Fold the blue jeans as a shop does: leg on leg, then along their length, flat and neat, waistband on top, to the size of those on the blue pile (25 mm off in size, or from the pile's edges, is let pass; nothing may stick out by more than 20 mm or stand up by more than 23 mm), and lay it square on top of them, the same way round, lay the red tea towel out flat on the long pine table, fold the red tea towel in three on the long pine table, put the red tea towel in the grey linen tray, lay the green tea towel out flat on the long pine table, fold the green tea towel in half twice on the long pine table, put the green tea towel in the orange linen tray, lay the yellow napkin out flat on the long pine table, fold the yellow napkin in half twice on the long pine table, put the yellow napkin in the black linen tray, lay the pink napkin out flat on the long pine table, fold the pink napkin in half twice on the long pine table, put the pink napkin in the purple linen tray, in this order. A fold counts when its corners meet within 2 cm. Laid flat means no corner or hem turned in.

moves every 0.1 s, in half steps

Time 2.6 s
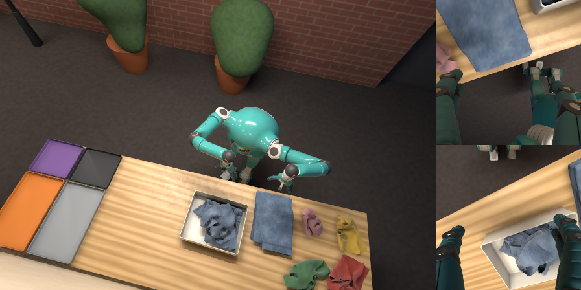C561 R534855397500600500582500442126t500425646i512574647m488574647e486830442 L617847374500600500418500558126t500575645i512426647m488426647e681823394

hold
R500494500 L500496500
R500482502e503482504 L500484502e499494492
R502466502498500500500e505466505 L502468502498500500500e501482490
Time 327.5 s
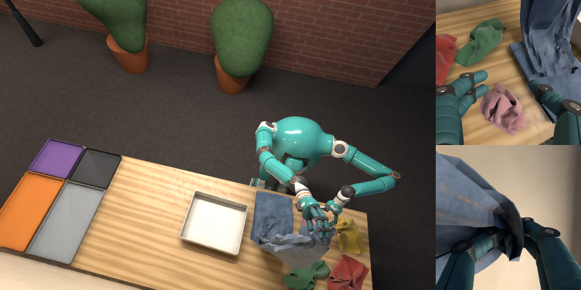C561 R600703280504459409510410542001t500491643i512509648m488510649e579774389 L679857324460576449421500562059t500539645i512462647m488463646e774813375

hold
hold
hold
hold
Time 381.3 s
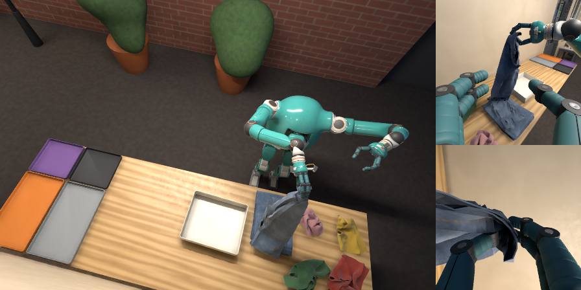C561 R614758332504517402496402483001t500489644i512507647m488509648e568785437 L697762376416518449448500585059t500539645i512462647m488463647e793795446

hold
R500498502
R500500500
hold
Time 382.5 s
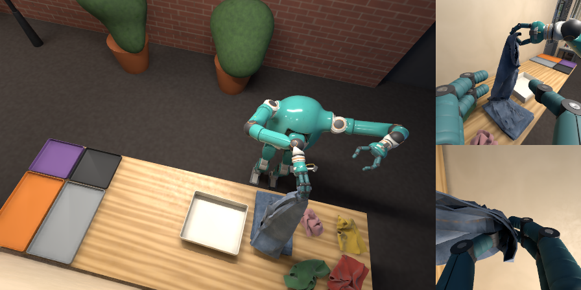C561 R614758333504517402496402483001t500489644i512507647m488509648e568785437 L697762377416518449448500585059t500539645i512462647m488463647e793795446

E500413
E500444
hold
hold
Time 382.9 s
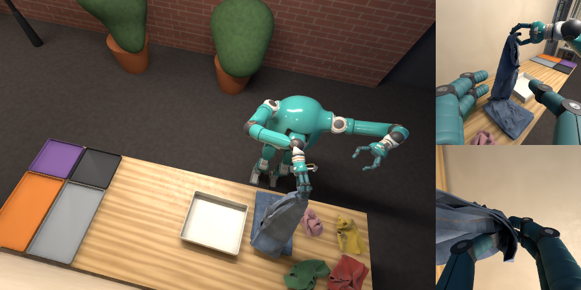C561 R614758333504517402496402483001t500489644i512507647m488509648e568785437 L697762377416518449448500585059t500539645i512462647m488463647e793795446

hold
hold
hold
hold
hold
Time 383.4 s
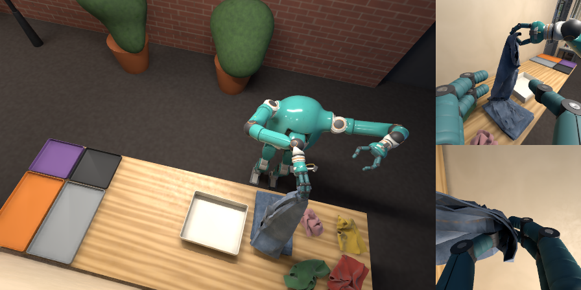C561 R614758333504517402496402483001t500489644i512507647m488509648e568785437 L697762377416518449448500585059t500539645i512462647m488463647e793795446

hold
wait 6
L500500500
L500500498502500501500
L499502496507498504500
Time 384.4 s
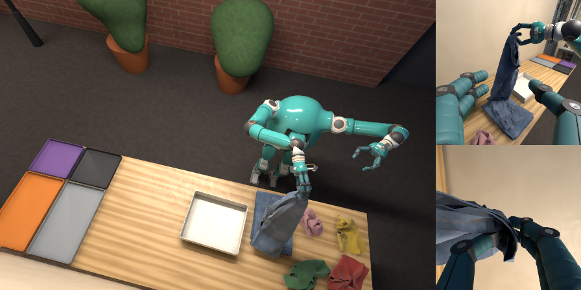C561 R614758333504517401496402483001t500489644i512507647m488509648e568785437 L697762376416518449448499585059t500539645i512462647m488463647e793795445

L499502494512496507500
L499502494515496511500
L496502493517496512500
L495502489520496514500
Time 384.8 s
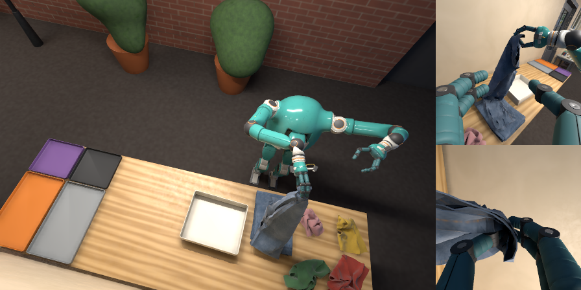C561 R614758333504517401496402483001t500489644i512507647m488509648e568785437 L697763374416518448446484582059t500539645i512462647m488463647e793796444

L495502487523494517500
L494504485527494520500
L490506486530494522500
L490506484534494523500
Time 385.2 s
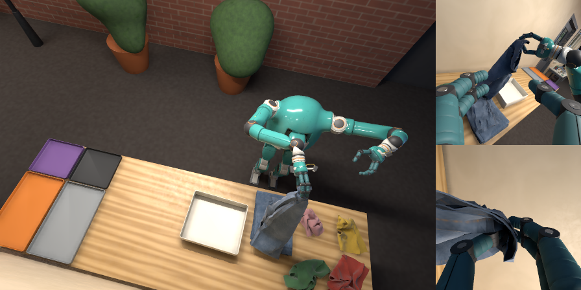C561 R614758333504517402496402483001t500489644i512507647m488509648e568785437 L695764371416516448447459574059t500539645i512462647m488463647e792797441

L488506482537492524500
L485508481539492526500e492500483
L483508481539492526500e492498483
L481506482541492527500e491498481
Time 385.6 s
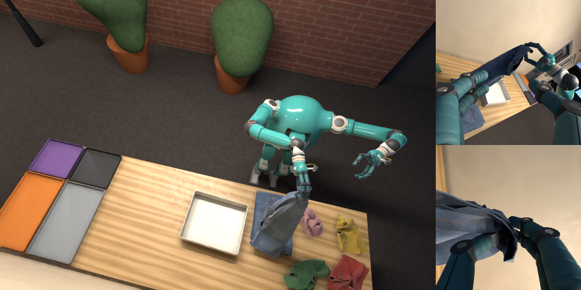C561 R614757333504517401496401483001t500489644i512507647m488509648e568785438 L692765367416515448454430555059t500539645i512462647m488463647e790797437

L479510480546492528500e489500478
L476512479548492530500e488502476
L474508479549492532500e487498479
L471510482549492532500
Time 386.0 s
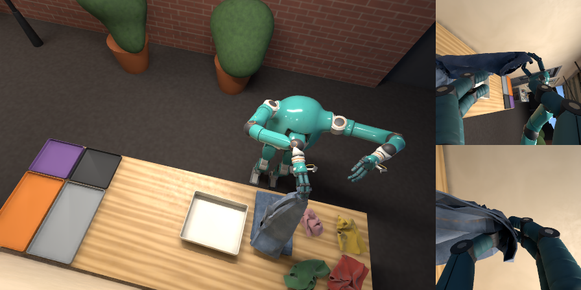C561 R614758332504517402496402483001t500489644i512507647m488509648e568786437 L686768362416515448470407522059t500539645i512462647m488463647e787797431

L470506487549492531500
L468514485550492529500
L465512484552492529500
L463510484553490531500e480490478
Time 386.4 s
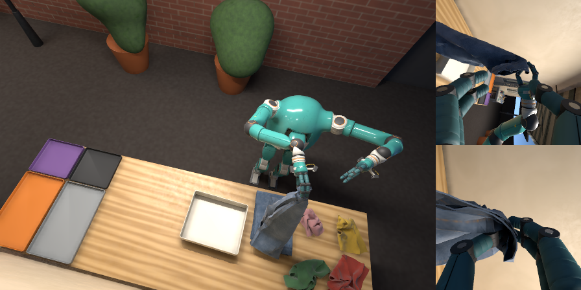C561 R614758332504517402496402483001t500489644i512507647m488509648e568785437 L679770358415515449492402484059t500539645i512462647m488463647e783797426

L462512488550490529500e481486482
L463512492550492529500e479488482
L463508492550492529500e479488482
L461508493548492528500e477486483
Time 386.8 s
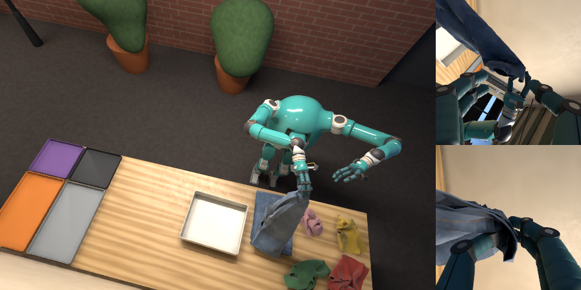C561 R615757333504516401496401484001t500489644i512507647m488509648e568784438 L671772356415516449515415449059t500539645i512462647m488463647e779794422

L461522491549492525500e476490477
L462506495545492524500e478484485
L464512496544492522500e478486485
L466500502542492523500e479482491
